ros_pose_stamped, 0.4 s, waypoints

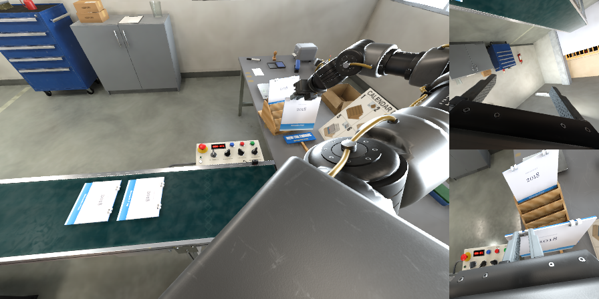R 358 -768 257, 54 -30 -79, -59 -80 -11, 18. L 586 221 384, 96 15 -22, -2 85 52, 110. Base. Head -46 49. Camera 105 -57 688, 46 -47 -75, -72 -70 0
right_pose: {position: {x: 0.3576, y: -0.7678, z: 0.2573}, orientation: {x: 0.892, y: -0.313, z: 0.323, w: 0.053}}
right_gripper: {position: 0.0178}
left_pose: {position: {x: 0.5860, y: 0.2215, z: 0.3840}, orientation: {x: 0.157, y: 0.766, z: 0.220, w: 0.584}}
left_gripper: {position: 0.1100}
base: {forward: 0.0000, left: 0.0000, turn_left: 0.000}
head: {pan: -0.801, tilt: 0.850}

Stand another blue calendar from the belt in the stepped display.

right_pose: {position: {x: 0.3828, y: -0.8095, z: 0.2781}, orientation: {x: 0.887, y: -0.244, z: 0.380, w: 0.097}}
right_gripper: {position: 0.0000}
left_pose: {position: {x: 0.5861, y: 0.2217, z: 0.3840}, orientation: {x: 0.157, y: 0.766, z: 0.220, w: 0.584}}
